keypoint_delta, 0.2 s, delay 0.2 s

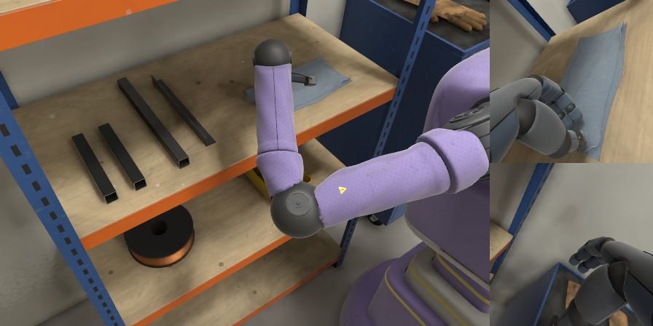R 441 355 1114, -1 100 0, -43 0 90, 83, tips 17 -11 104, 26 92 107, 7 92 107. L 79 612 764, 0 100 1, -9 1 -100, 12, tips 17 -27 106, 26 -55 107, 7 -55 107. Camera 1596, 0 74 68, 100 0 0

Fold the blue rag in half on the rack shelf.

R500500500 L499522503500501507498501487t500496500i500505500m500505500
